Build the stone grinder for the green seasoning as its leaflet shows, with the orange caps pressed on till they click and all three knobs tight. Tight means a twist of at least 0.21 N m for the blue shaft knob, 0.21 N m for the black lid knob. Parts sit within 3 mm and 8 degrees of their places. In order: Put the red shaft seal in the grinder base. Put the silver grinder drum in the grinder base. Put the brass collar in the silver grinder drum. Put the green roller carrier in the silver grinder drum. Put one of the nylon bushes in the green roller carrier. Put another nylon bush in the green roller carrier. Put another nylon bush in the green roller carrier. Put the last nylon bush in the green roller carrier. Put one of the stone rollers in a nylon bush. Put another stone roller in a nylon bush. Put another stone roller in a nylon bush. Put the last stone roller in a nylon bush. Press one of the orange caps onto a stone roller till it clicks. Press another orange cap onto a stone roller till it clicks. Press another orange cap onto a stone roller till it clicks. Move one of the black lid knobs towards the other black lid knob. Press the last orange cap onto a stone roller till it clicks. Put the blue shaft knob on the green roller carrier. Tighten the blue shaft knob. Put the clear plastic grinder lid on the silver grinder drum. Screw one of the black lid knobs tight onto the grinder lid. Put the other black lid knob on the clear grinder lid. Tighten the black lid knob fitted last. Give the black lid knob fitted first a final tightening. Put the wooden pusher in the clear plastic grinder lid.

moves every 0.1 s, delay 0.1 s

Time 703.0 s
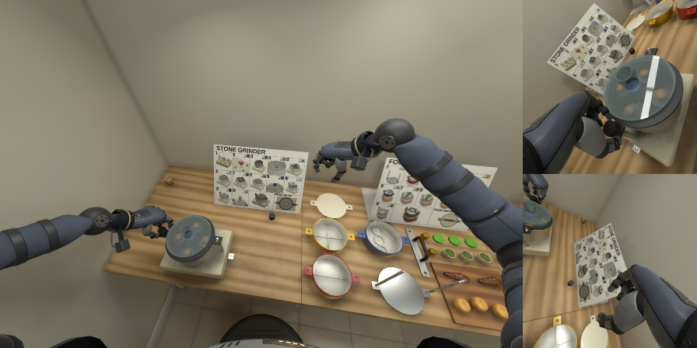C549 R551615350500600500428500570027t514518624i515575626m506544574r490540566l478539560e620588278 L412666326500600500431500428019t515478624i515429626m506457573r490460565l479461559e367571253 E500549

hold
L500499499500499500500
L500499500500497500500
L499500500500494500500
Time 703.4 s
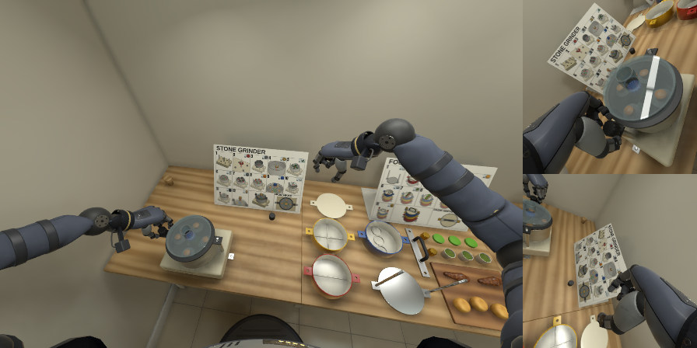C549 R551615350500600500428500570027t514518624i515575626m506544574r490540566l478539560e620588278 L412666326500600500432500427020t515478624i515429626m506457574r490460566l478461560e366571253 E500549

L500500500500490500500
L500500500500487500500
L501500500500485500500
L501500500500484500500
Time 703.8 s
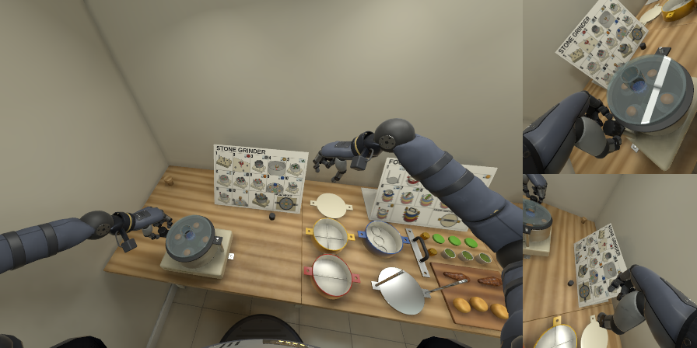C549 R551615350500600500428500570027t514518624i515575626m506544574r490540566l478539560e620588278 L412666326500600499444500417020t515478624i515429626m506457574r490460566l478461560e366570253 E500549

L500499500500484500500
L499499500500484500500
L499500501500483501500
L500500501500483500500
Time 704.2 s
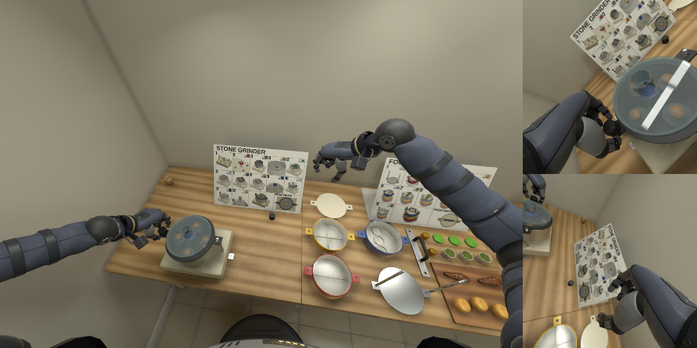C549 R551615350500600500428500570027t514518624i515575626m506544574r490540566l478539560e620588278 L412666326500600499466499406020t515478624i515429626m506457574r490460566l478461560e366572250 E500549

L501499501500483500500
L500499500500483500500
L500500500501484500500
L499500501501484501500
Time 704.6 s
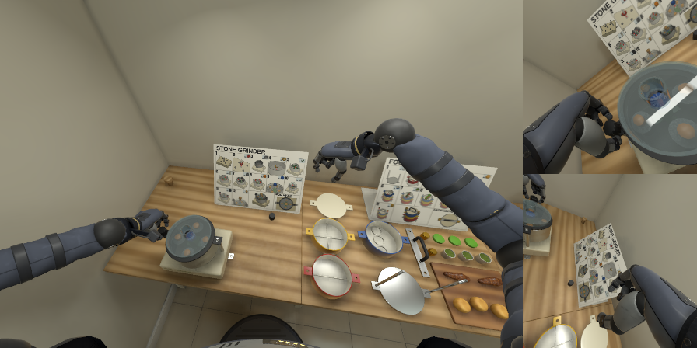C549 R551615350500600500428500570027t514518624i515575626m506544574r490540566l478539560e620588278 L412666326501600500491500400020t515478624i515429626m506457574r490460566l478461560e367576249 E500549

L500500500500484501500
L500500500500484500500
L500500500500486500500
L501500500500489500500
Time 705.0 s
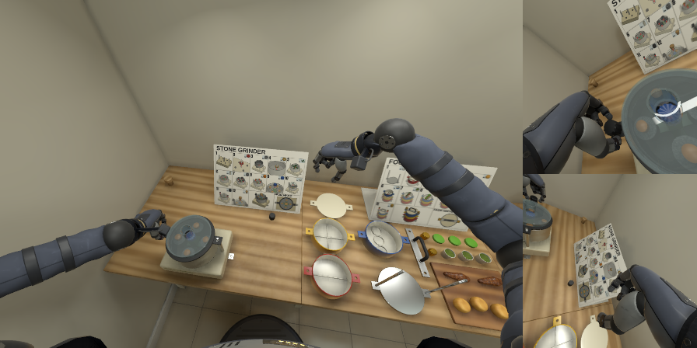C549 R551615350500600500428500570027t514518624i515575626m506544574r490540566l478539560e620588278 L412666326500600500515500401020t515478624i515429626m506457574r490460566l478461560e368579249 E500549

L500500500499493500500
L499500500499496500500
L500500500500498500500
hold
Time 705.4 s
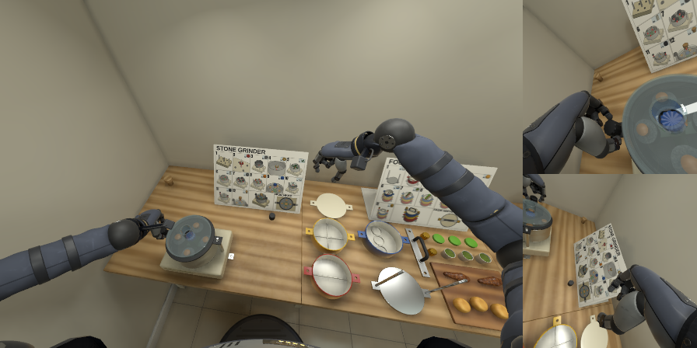C549 R551615350500600500428500570027t514518624i515575626m506544574r490540566l478539560e620588278 L412666326500600500525500403020t515478624i515429626m506457574r490460566l478461560e369582249 E500549

hold
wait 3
L499500501
hold
hold
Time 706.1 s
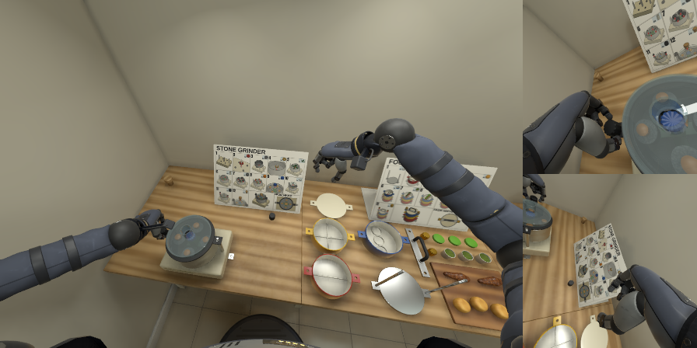C549 R551615350500600500428500570027t514518624i515575626m506544574r490540566l478539560e620588278 L412666327500600500524500403020t515477624i515429626m506457574r490460566l478461560e369582249 E500549

L500500500
hold
Lt500497500i500505500
Lt500496500
Lt500496500i500506500
L501500500t500499500i500506500
Lt500501500i500506500
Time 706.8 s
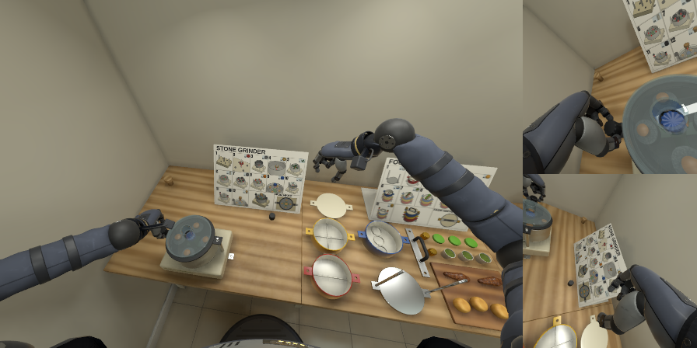C549 R551615350500600500428500570027t514518624i515575626m506544574r490540566l478539560e620588278 L412666327500600500524500403015t515475624i515434626m506457574r490460566l478461560e369582249 E500549

Lt501494499i501507498
Lt502479494i503519492m500500498r500500498l501500498
Lt504466488i506530486m500500497r500500497
Lt504464485i506533484m500500497r500500497l501500497
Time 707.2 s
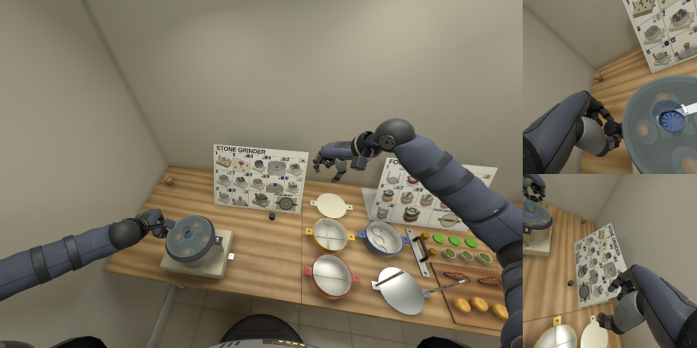C549 R551615350500600500428500570027t514518624i515575626m506544574r490540566l478539560e620588277 L412666327500600500524500403011t515473624i515437625m506456572r490460564l479461558e369582249 E500549

Lm500500497r500500497
Lm500500497r500500497l501500498
L500500500i506534483m500500497r500500497l500500498
Lt504473490i504527488m500500497r500500497l500500498
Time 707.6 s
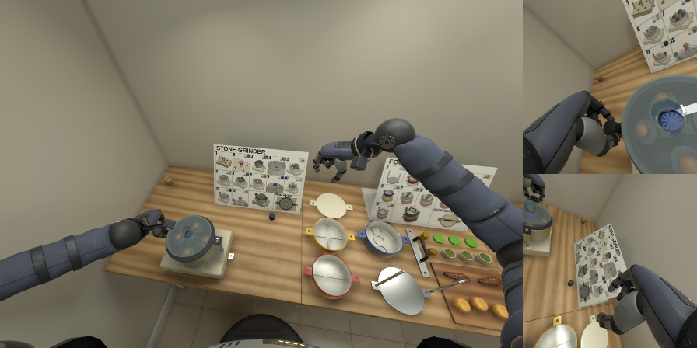C549 R551615350500600500428500570027t514518624i515575626m506544574r490540566l478539560e620588278 L412666327500600500524500403010t514472624i517437625m506456569r490460561l479461556e369582250 E500549

Lt503481494i502520493m500500497l500500498
Lt503483495i503518494m500500497r500499497l500499498
Lt504479493i504521492m500500497l500499498
Lt503480494i503520493m500500497l500499498
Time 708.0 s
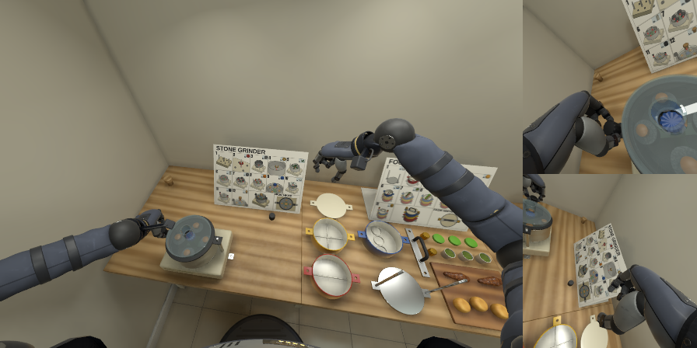C549 R551615350500600500428500570027t514518624i515575626m506544574r490540566l478539560e620588278 L412666327500600500524500403011t515473624i516437625m507456565r490459557l479460553e369582249 E500549

Lt502484496i502516495m500499498r499499499
Ll500499499
Lr500498499
L500500500500502500500
L500500500500505500500
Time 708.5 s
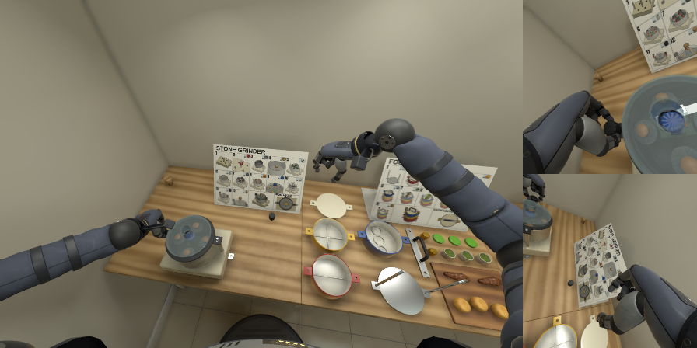C549 R551615350500600500428500570027t514518624i515575626m506544574r490540566l478539560e619588278 L412666327500600500524500403012t515473624i515437625m507455562r490458556l478458551e369582249 E500549

L499500500500506500500
L499500500500505500500
L500500500500505500500t501481495i503518494
L500500500500506500500t501483495i503516495
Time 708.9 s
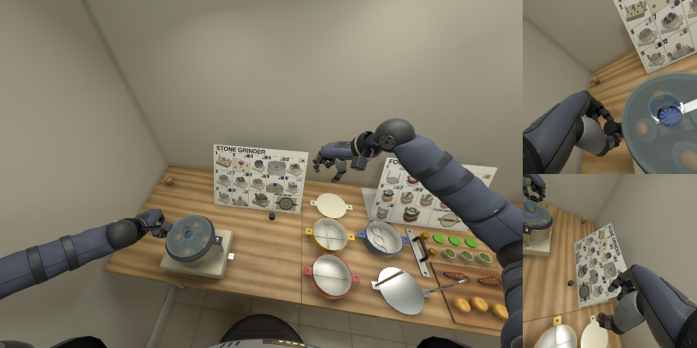C549 R551615350500600500428500570027t514518624i515575626m506544574r490540566l478539560e619588278 L412666327500600500517500401012t516473624i515437625m507455562r490457556l478458551e368581249 E500549

L499500500500506500500
L499500500500505500500t500484495
L500500500500505500500t499482495i503518494
L500500500500506500500t498478493i503522492
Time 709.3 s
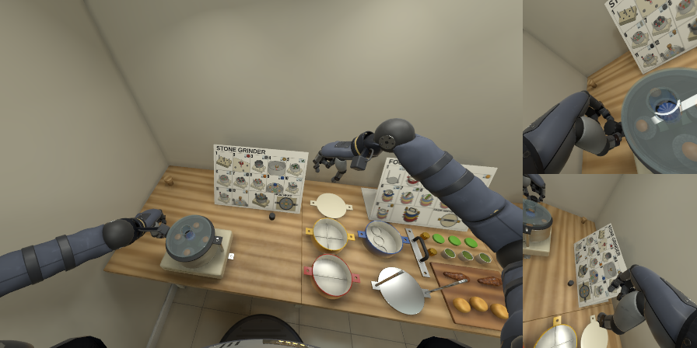C549 R551615350500600500428500570027t514518624i515575626m506544574r490540566l478539560e620588278 L412666327500600500509500400012t518473624i516437625m507455562r490457556l478458551e368579249 E500549

L500500500500506500500t499475491i504525490
L500500500500506500500t499472490i504528488
L499500500500506500500t500469487i503530485
L497499501500505500500t502466485i499529484
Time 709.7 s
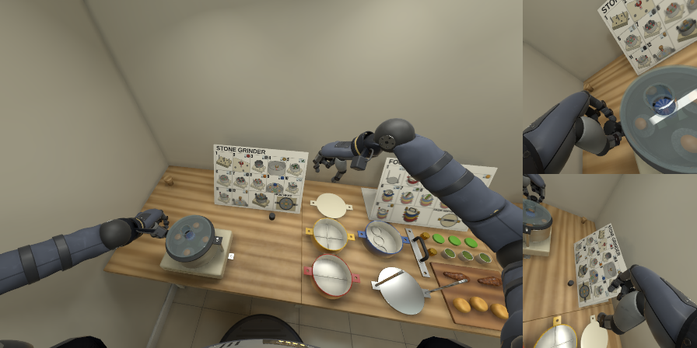C549 R551615350500600500428500570027t514518624i515575626m506544574r490540566l478539560e619588278 L413666327500600499500499400008t516471624i522441625m507455563r490457556l478458551e367578249 E500549

L495499501500505500500
L494499502501505501500t505467486
L493499502501505501500t505467485i504529485
L494499501500505501500
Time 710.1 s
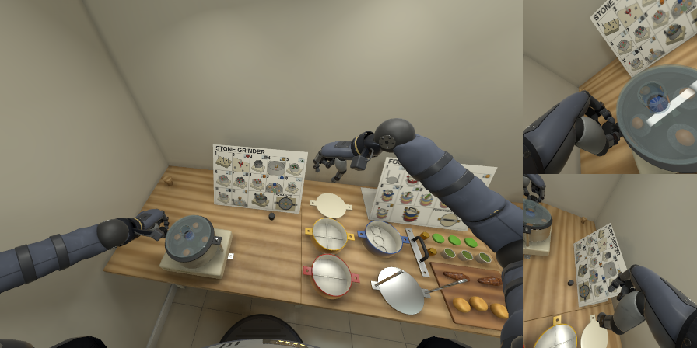C549 R551615350500600500428500570027t514518624i515575626m506544574r490540566l478539560e619588278 L413666327501600500492500400008t515471624i517441624m507455563r490457556l478458551e366577248 E500549

L494499502500505501500
L494499502500505501500
L494499502500505500500
L494499502500505500500
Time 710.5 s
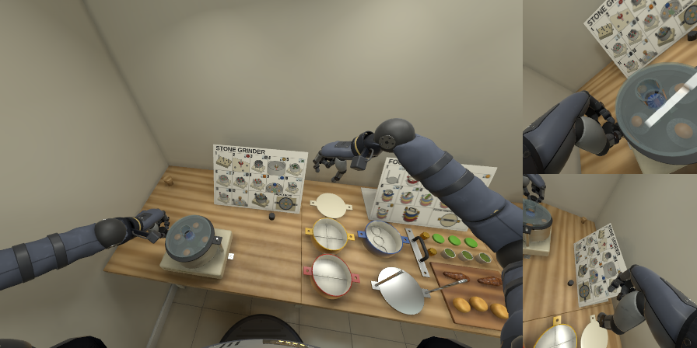C549 R551615350500600500428500570027t514518624i515575626m506544574r490540566l478539560e619588278 L413666327500600500483500401007t518470624i517441625m507455563r490457556l478458551e366576249 E500549

L494499502501505501500
L494499501501505501500
L494499501500505501500t499468486
L494499502500505501500
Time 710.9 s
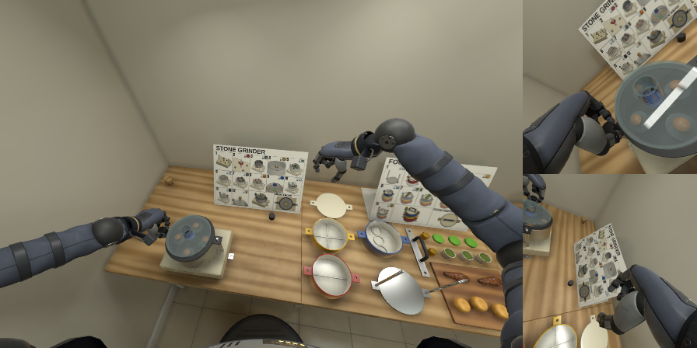C549 R551615350500600500428500570027t514518624i515575626m506544574r490540566l478539560e619588278 L413666327501600500475500403006t520470623i517441625m507455563r490457556l478458551e366575249 E500549

L494499502500505501500
L494499501500505500500
hold
Lt496469486
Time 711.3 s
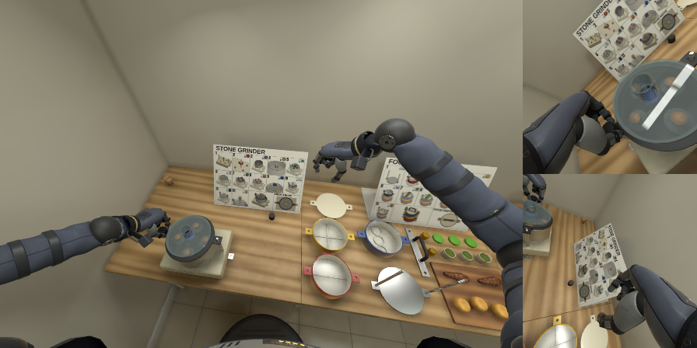C549 R551615350500600500428500570027t514518624i515575626m506544574r490540566l478539560e619588278 L413666327501600500467500405006t521469623i516441625m507455563r490457556l478458551e366574250 E500549

L494499501501500501500
hold
L494499502500500501500
hold
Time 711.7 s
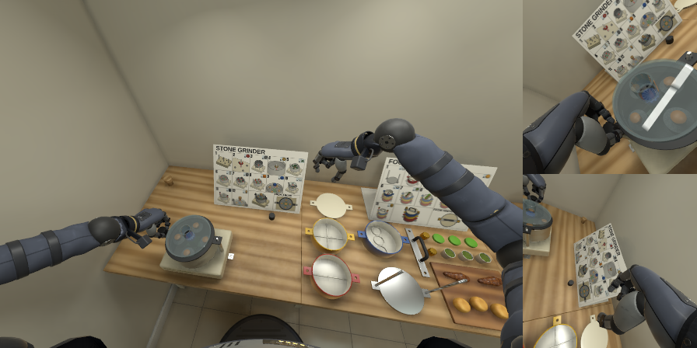C549 R551615350500600500428500570027t514518624i515575626m506544574r490540566l478539560e619588278 L413666327501600500467501406006t521469623i516441625m507455563r490457556l478458551e366574249 E500549

hold
L493499501t497476491i504523489
Lt498492498i501508498
Lt500501500i500499500
Lt499502500i500499500
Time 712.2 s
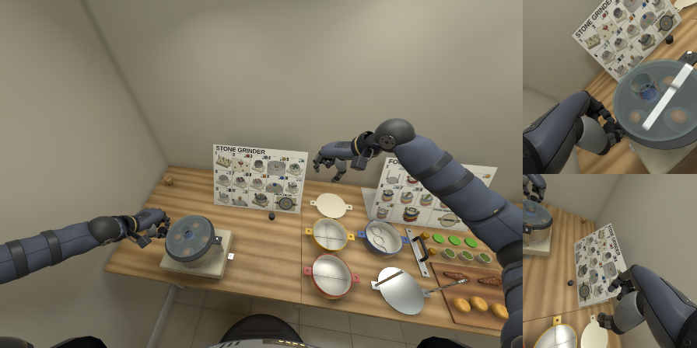C549 R551615350500600500428500570027t514518624i515575626m506544574r490540566l478539560e619588278 L412666327500600500466500406009t522471624i516439625m507455563r490457556l478458551e366574249 E500549

L494500500t499503499i500498499
Lt498503500i500498500
Lt495506500i500493500m500501505r500500503l500501504
L499500500t493505501i499493500m500501506r500501504l500501503
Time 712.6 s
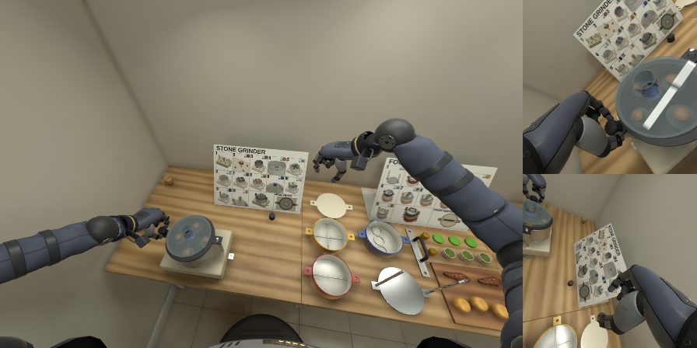C549 R551615350500600500428500570027t514518624i515575626m506544574r490540566l478539560e620588278 L411666327500600500467500406016t521476624i516433625m507456564r490457557l478459552e366573249 E500549

L500498500t495503501i499494500m500500507r500502507l501502506
L501496500i499498500m500500506r500501504l500501503
L501493500t499499500m500500505r499499503l500500503
L500492500500498500500i500501500m500500502r500500502l500500502
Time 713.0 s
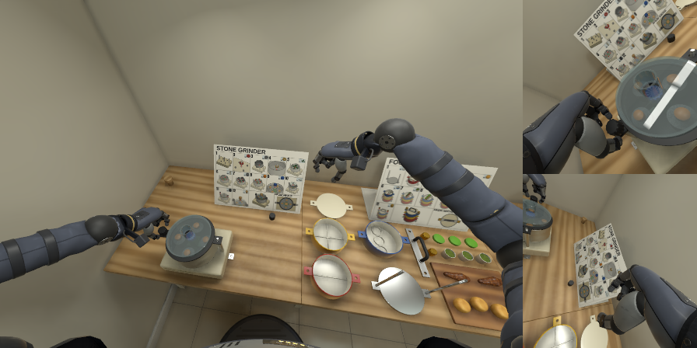C549 R551615350500600500428500570027t514518624i515575626m506544574r490540566l478539560e620588278 L411664327500600500467500406021t516479624i515428625m507456572r490459563l478460557e366572249 E500549

L500493500500494500500m500500502r500500502
L500495500500490500500e499498500
L500496499500487500500r500501501l501500501
L500497500500485500500r500501501
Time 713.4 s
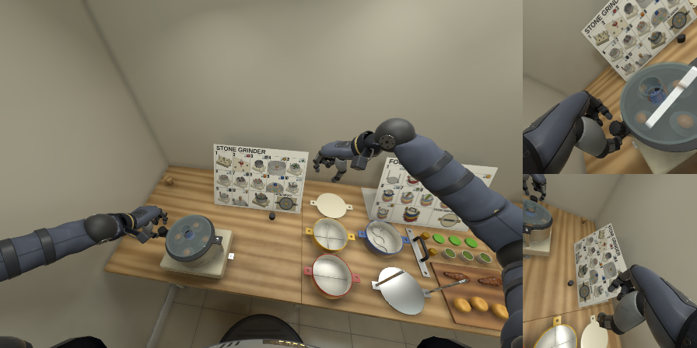C549 R551615350500600500428500570027t514518624i515575626m506544574r490540566l478539560e620588278 L411661327500600500477500403020t515478624i515429625m507457574r490459565l478461559e366571249 E500549

L500498499500484500500r500501501
L500498500500484500500
L500498499500484500500
L500498500500484500500
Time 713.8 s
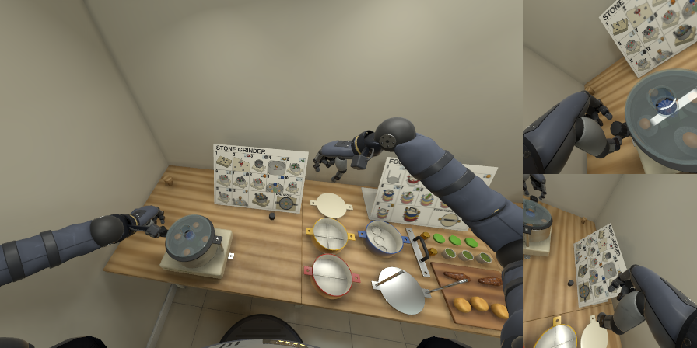C549 R551615350500600500428500570027t514518624i515575626m506544574r490540566l478539560e620588278 L411660327500600500504500400020t515478624i515429625m507456574r490460566l479461559e366573248 E500549

L500499499499484500500
L500498500500485501500
L500498499500487501500
L500498499500489500500
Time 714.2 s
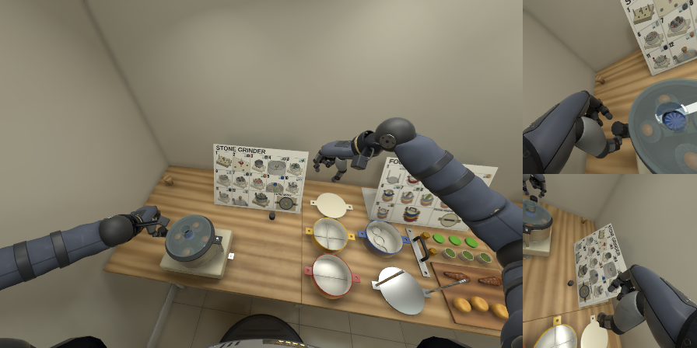C549 R551615350500600500428500570027t514518624i515575626m506544574r490540566l478539560e620588278 L411660326500600500524500403020t515478624i515429625m507456574r490460566l479461559e367576249 E500549

L500499500500492500500
L500500500500495500500
hold
hold
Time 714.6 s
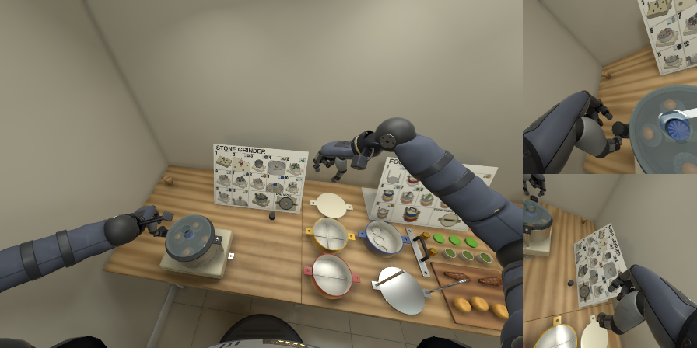C549 R551615350500600500428500570027t514518624i515575626m506544574r490540566l478539560e620588278 L411659326500600500534500406020t515478624i515429625m507456574r490460566l479461559e368578250 E500549

hold
Lt500502501i500496501m499500503
Lt499511502i501488502m499499517
Lt500523501i504476501m498481539
Lt500529498i506474498m499449545
Lt500523497i506482498m501445531
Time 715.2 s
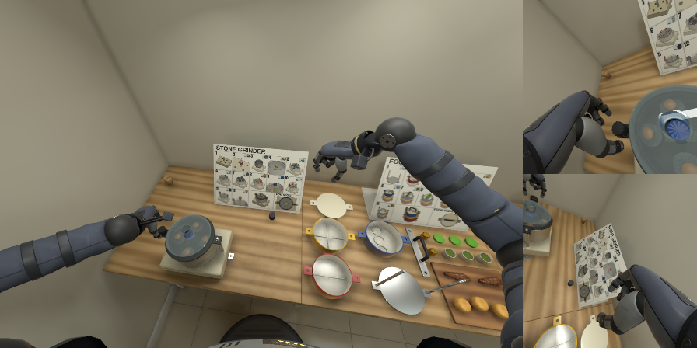C549 R551615350500600500428500570027t514518624i515575626m506544574r490540566l478539560e620588278 L411659326500600500534500406040t515489626i516415627m505454595r490460566l479461559e368578250 E500549

Li505489498m502461511
Lm501481500
hold
Lm500496499
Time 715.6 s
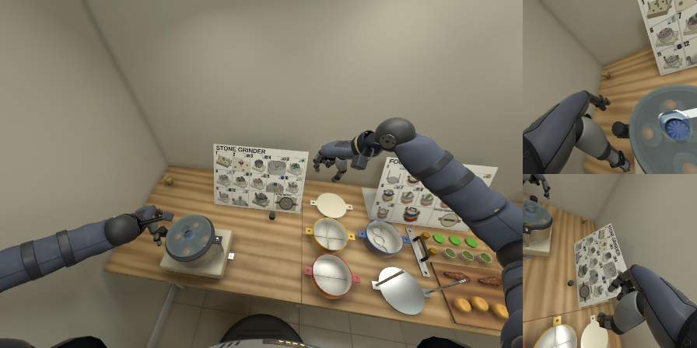C549 R551615350500600500428500570027t514518624i515575626m506544574r490540566l478539560e620588278 L411659326500600500534500406096t515512623i523395625m506398626r490460566l479461559e368578250 E500549

hold
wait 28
Lt500490501i500506500m500506500
L501500500t500483501i500512500m500512500
Lt500485501i500512500m500512500
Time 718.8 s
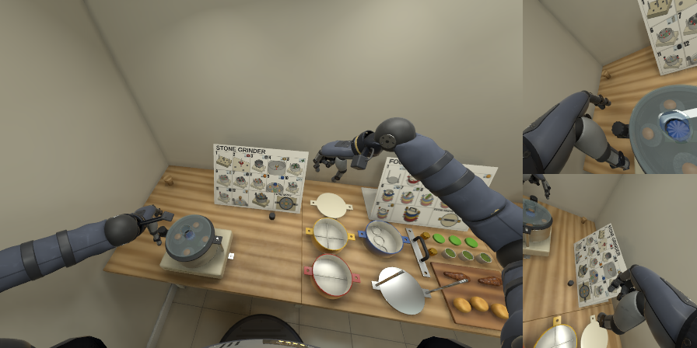C549 R551615350500600500428500570027t514518624i515575626m506544574r490540566l478539560e620588278 L411659326500600500534500406092t515506624i524400626m506398625r490460566l479461559e368578250 E500549

L502501500500501500500t500487500i500512500m500512500
L502502500500502500500t500486500i500513500m500512500
L502503500500502500500t500493500i500512500m500512500
L502504500500502500500t500495500i500505500m500512500
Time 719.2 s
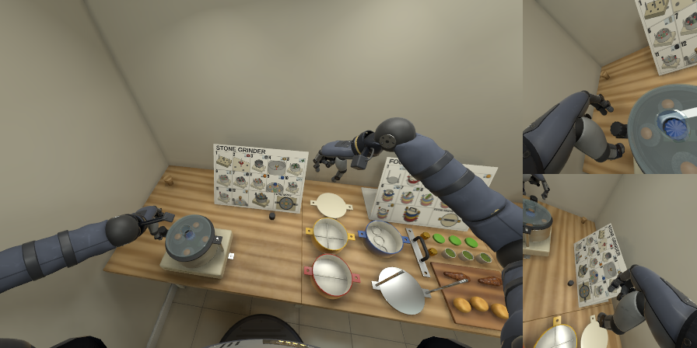C549 R551615350500600500428500570027t514518624i515575626m506544574r490540566l478539560e620588278 L412660326500600500533500405057t515488624i524417625m506414625r490460566l479461559e368578251 E500549

L501504500t500497500i500504500m500505500
L500504500i500503500m500504500
L500504500t501500500i500501500m500501500
L500504500t501491499i500505500m500506499r500500499l500500499
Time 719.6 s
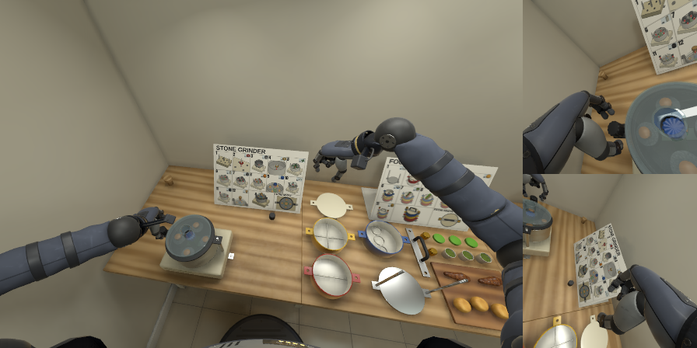C549 R551615350500600500428500570027t514518624i515575626m506544574r490540566l478539560e620588278 L413662326500600500531500405046t515484624i523423625m506423625r490460566l479461559e368579251 E500549

L500504500t500499500i500501500m500501500r500500501l500501500
L500504499r500500501
L500504499l500500501
L500504500t500501500
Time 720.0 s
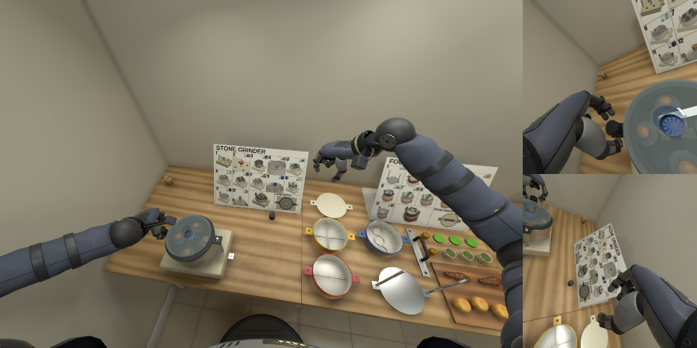C549 R551615350500600500428500570027t514518624i515575626m506544574r490540566l478539560e620588278 L412664326500600500531500405043t515482624i524424625m506425625r490460566l479461559e369580251 E500549

L500503500
L500502500
L500502500
hold
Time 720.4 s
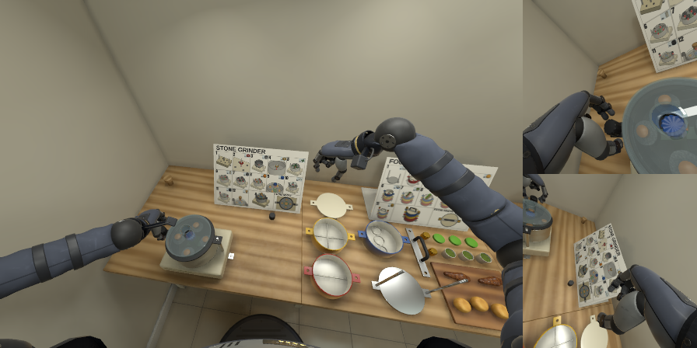C549 R551615350500600500428500570027t514518624i515575626m506544574r490540566l478539560e620588278 L412665326500600500531500405043t515483624i524424625m506424625r490460566l479461560e369581251 E500549

hold
Lt500498500i500502500m500501500
Lt500495500i500505500m500505500
L500500500
Lt500496500i500505500m500505500
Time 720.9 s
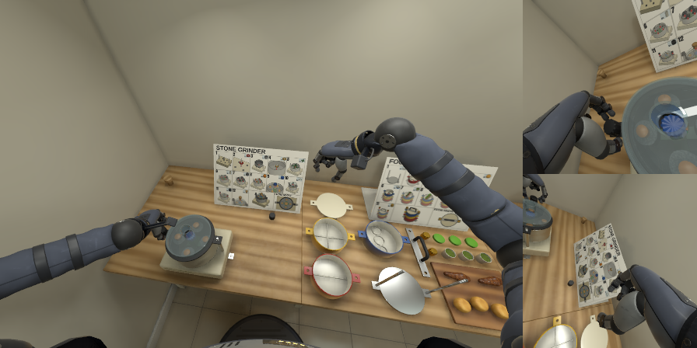C549 R551615350500600500428500570027t514518624i515575626m506544574r490540566l478539560e620588278 L412665326500600500531500405037t515480624i524427625m506427625r490460566l479461560e369581251 E500549

Lt500496500i500505500m500505500
Lt500496500i500505500m500505500
Lt500496500i500505500m500505500
Lt500496500i500505500m500505500
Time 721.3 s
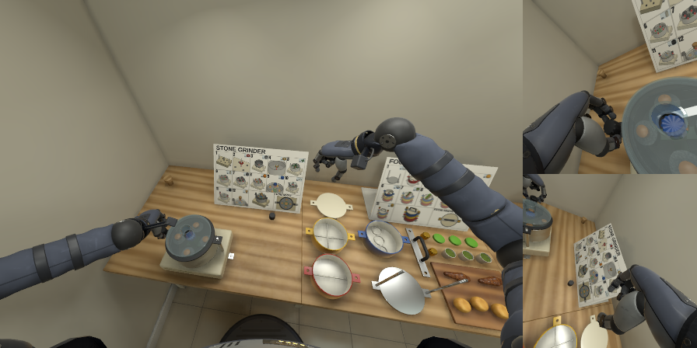C549 R551615350500600500428500570027t514518624i515575626m506544574r490540566l478539560e620588278 L412665326500600500531500405027t515475624i524433625m506433625r490460566l479461560e369581251 E500549

Lt500496500i500505500m501500500
Lt500498500i500505500
Lt500491498i499504499m500506498r500500499l500500499
Lt502479493i498509496m499513495r500500497l500500497
Lt502474491i498512495m499514494l501500497
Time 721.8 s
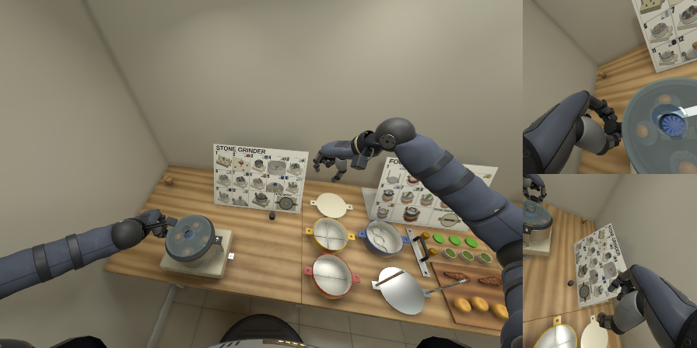C549 R551615350500600500428500570027t514518624i515575626m506544574r490540566l478539560e620588278 L412665326500600500531500405021t515472624i524437626m506435625r490460566l479461559e369581251 E500549

Lr500500497
Li498513496m500514495r500500497l501499497
Lr500500497
Lr500500497l500500498
Lr500500497l500500498
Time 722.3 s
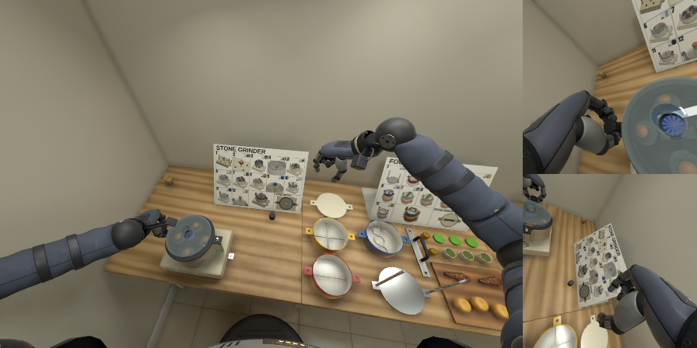C549 R551615350500600500428500570027t514518624i515575626m506544574r490540566l478539560e620588278 L412665326500600500531500405019t515471624i523438625m507436625r490460561l479460555e369581251 E500549

hold
Lr500499497l500499498
hold
hold
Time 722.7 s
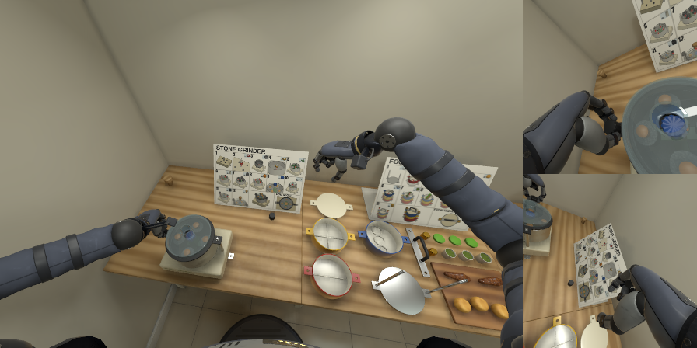C549 R551615350500600500428500570027t514518624i515575626m506544574r490540566l478539560e620588278 L412665326500600500531500405019t515471624i523438625m507436625r491459558l479459552e369581251 E500549

Lr499499499l500499499
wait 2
L501500500500502500500t503475491r500498499
L501500500500504500500
L500500500500505500500
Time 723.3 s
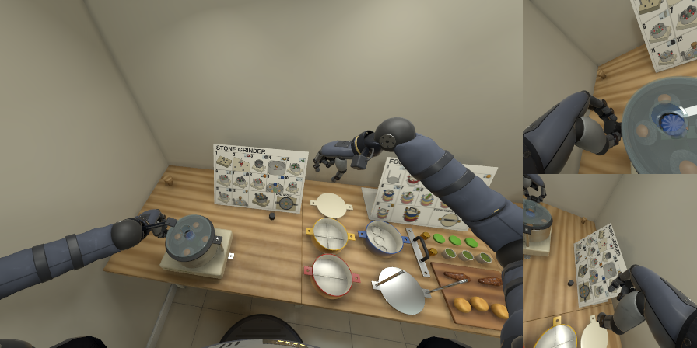C549 R551615350500600500428500570027t514518624i515575626m506544574r490540566l478539560e620588278 L412665326500600500529500404019t516471624i523438625m507436625r490457556l478458551e369581251 E500549

L500500500500505500500t502471489i498514495m499515494
L501500500500505500500t501475491i498512496m499513495
L501500500500504500500t501473490i498513495m499514494
L501500500500504500500t501470487i498515494m499515493
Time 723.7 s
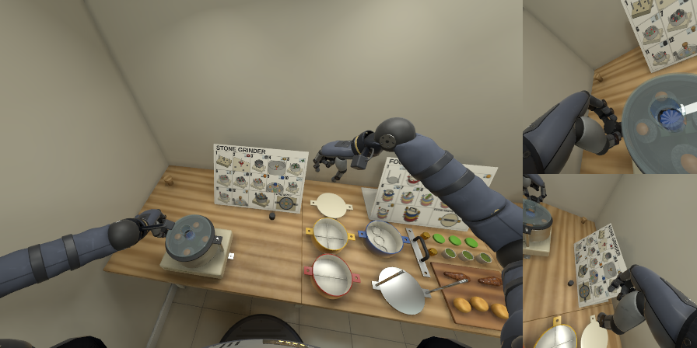C549 R551615350500600500428500570027t514518624i515575626m506544574r490540566l478539560e620588278 L412665326499600500522500403019t517471624i523438625m506436625r490457556l478458551e369580251 E500549

L501500500500505500500t502467485i498517493m500517492
L501500500500505500500t502465485
L501500500500505500500t501466485
L501500500499505500500
